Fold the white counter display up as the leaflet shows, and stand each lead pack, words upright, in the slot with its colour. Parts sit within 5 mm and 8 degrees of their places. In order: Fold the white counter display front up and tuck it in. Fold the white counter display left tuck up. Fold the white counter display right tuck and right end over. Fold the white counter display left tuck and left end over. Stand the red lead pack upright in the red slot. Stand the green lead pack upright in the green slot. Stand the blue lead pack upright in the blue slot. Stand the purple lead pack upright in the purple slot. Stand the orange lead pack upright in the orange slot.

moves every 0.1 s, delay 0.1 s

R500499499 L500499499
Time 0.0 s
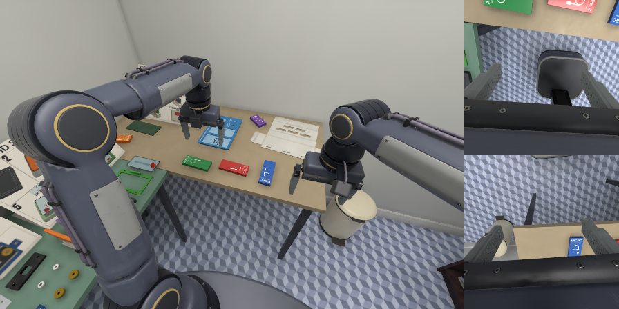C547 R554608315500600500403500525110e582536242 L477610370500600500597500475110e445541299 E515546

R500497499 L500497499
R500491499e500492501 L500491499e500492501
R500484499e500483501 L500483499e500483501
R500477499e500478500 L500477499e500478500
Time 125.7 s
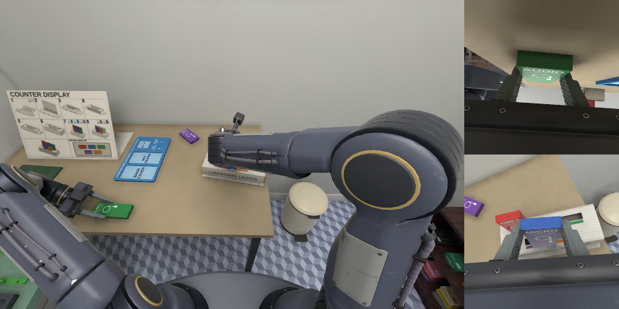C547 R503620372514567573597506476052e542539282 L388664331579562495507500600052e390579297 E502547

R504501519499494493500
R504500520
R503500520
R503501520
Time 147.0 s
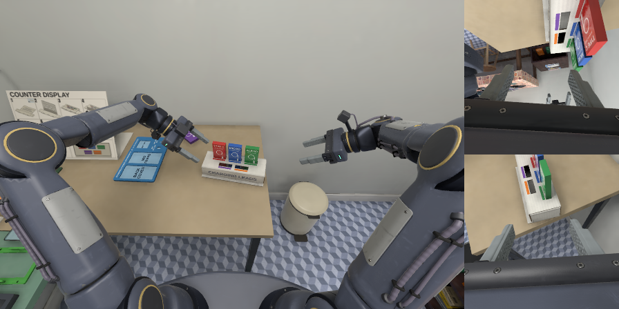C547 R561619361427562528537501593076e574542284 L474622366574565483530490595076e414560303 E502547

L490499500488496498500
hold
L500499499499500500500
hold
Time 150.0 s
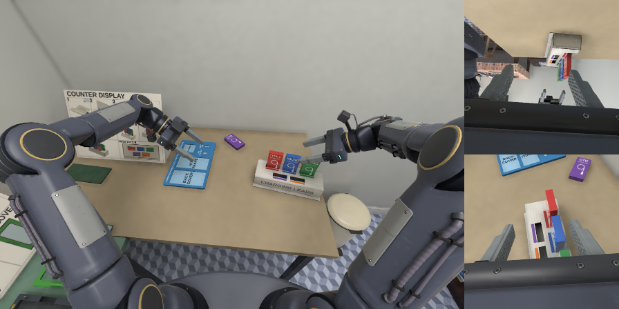C548 R561619361427562528537501593076e574542284 L471623366576562479527500596076e413562305 E502547

R473502522498506497500
R467503526498507496500
R468503526498507496500
R469502525498507496500
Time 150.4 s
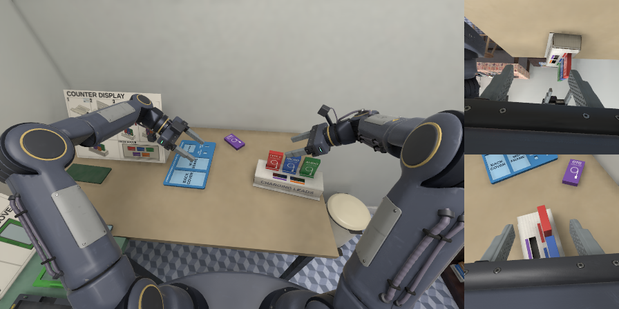C548 R548621372433567532545502589076e568542288 L471623366576562479527500596076e413562305 E502547

R469503525498507496500
R469503524498507497500
R469504526498508497500
R471507526498508496500
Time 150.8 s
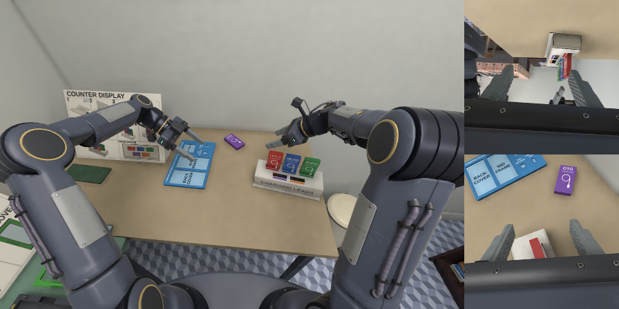C548 R535623384441572537555503584076e558544293 L471623366576562479527500596076e413562305 E502547

R473511526498508496500
R476515527498508496500
R479517529498508496500
R480519529498508496500
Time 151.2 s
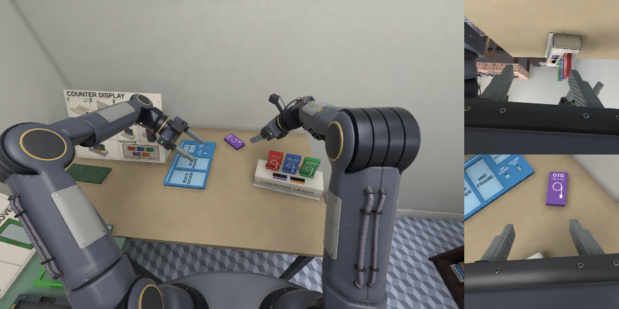C548 R524629396450577540565502576076e547550302 L471623366576562479527500596076e413562305 E502547

R480520528498508496500
R481522528498509495500
R482523526498509496500
R485527521499506497500
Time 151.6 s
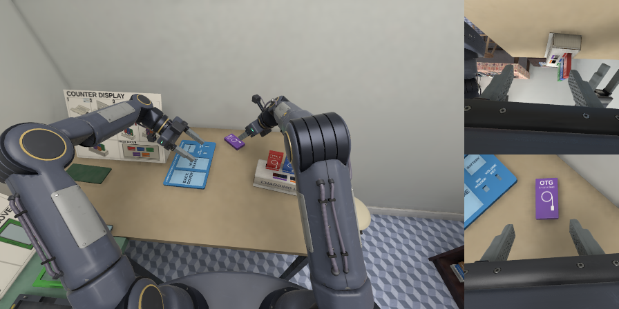C548 R515639408460581543574501568076e534561311 L471623366576562479527500596076e414562305 E502547

R488533518
R490537514500501500500
R492535510
R496521504
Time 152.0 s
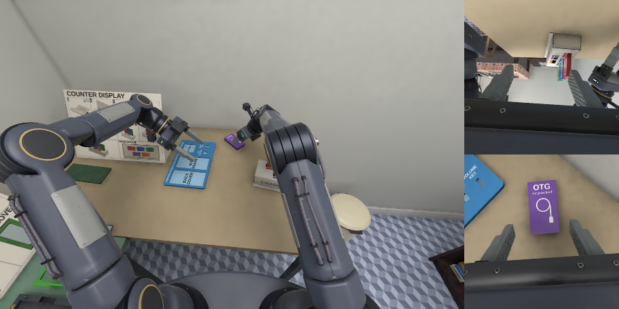C548 R510654415463582543576500566076e530573319 L471623366576562479527500596076e413562305 E502547

R499506500
hold
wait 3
R502499499
hold
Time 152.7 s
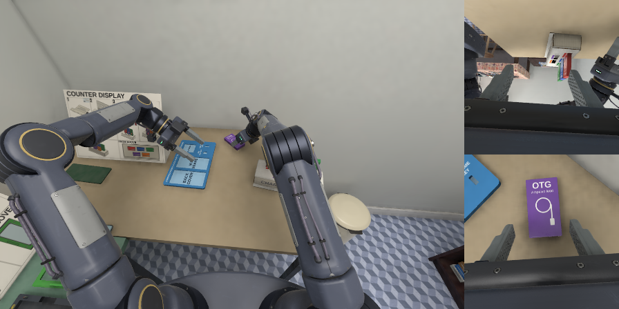C548 R509656415462582543575500566076e530574319 L471623366576561479527500596076e413562305 E502547

hold
hold
R498506504
R494512510
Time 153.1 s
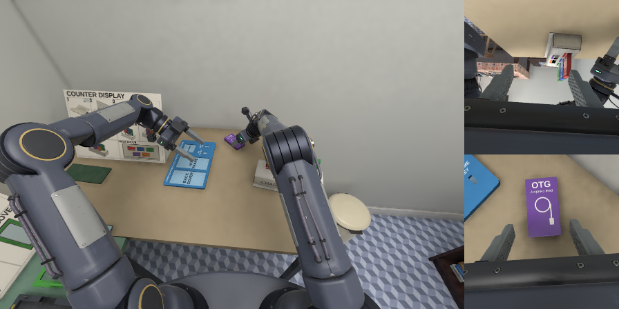C548 R509657416462582543575500566076e530575320 L471623366576561479527500596076e413562305 E502547

R493515510
R495513507
R496509505
R496508504
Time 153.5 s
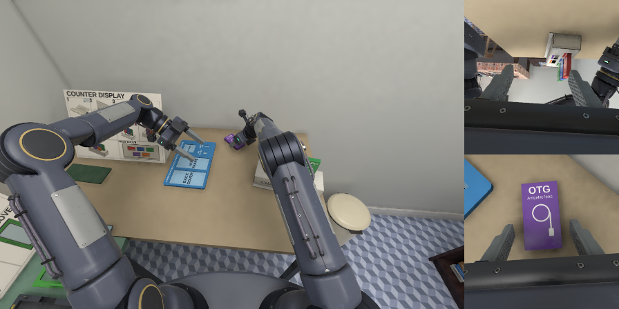C548 R506663420462582543575500566076e529582323 L471623366576562479527500596076e413562305 E502547

R498506503
R499504501
R500501500
hold
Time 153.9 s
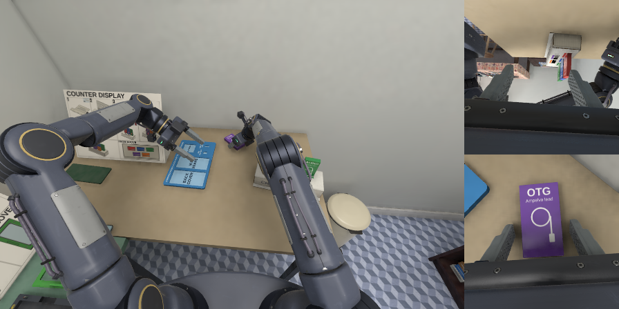C548 R505665421462582543576500566076e528585324 L471623366576561479527500596076e413562305 E502547

hold
R501499499500500500495
hold
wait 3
R500499499500500500495
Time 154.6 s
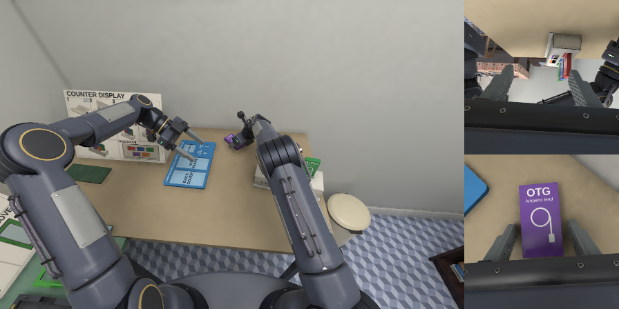C548 R506665421462582543576500566071e529585324 L471623366576561479527500596076e413562305 E502547

hold
R500499499500500500495
hold
R501499499500500500495
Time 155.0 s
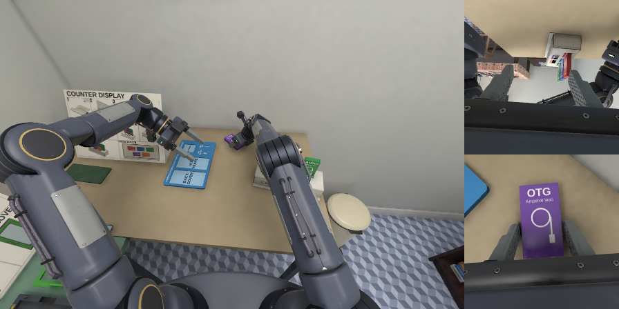C548 R505665421463582543576500566061e528585324 L471623366576561479527500596076e413562305 E502547

hold
R501499499501500500495
hold
R501500499500500500495
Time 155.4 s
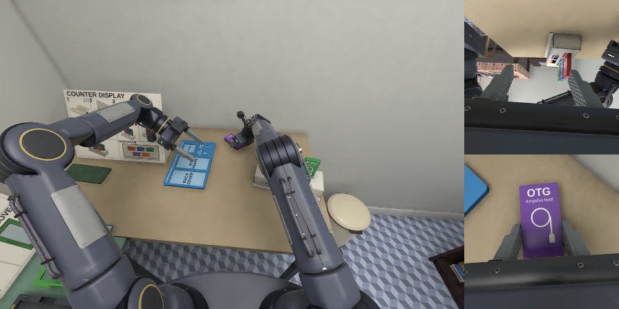C548 R505665421463582543576500566053e528585324 L471623366576561479527500596076e413562305 E502547

hold
R501500499500500500495
hold
R501499499500500500504
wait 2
R500496499
R500490498
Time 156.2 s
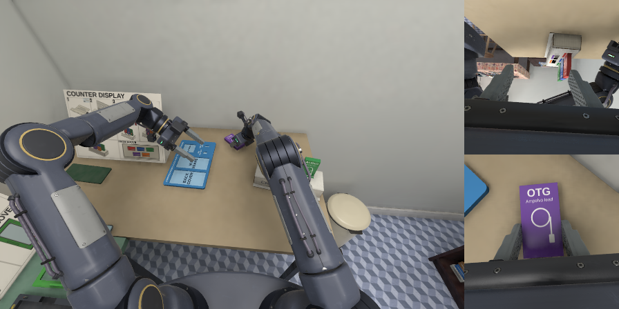C548 R506665421463582543576500566052e528585324 L471623366576561479527500596076e413562305 E502547

R500477495
R500466492
R497464486500498500500
R495469480500495500500
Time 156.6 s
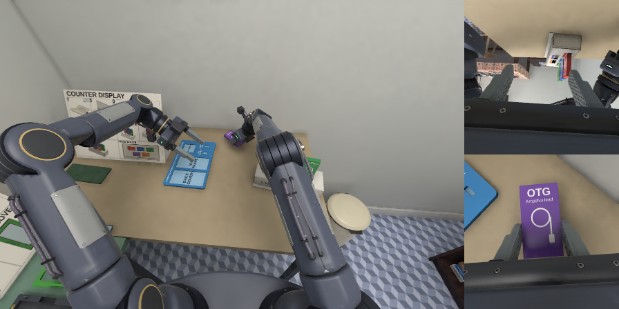C548 R505655419462582543575500566052e528576320 L471623366576561479527500596076e413562305 E502547

R491475474500491500500
R489480469500489500500
R488481467500488500500
R488481466499488500500
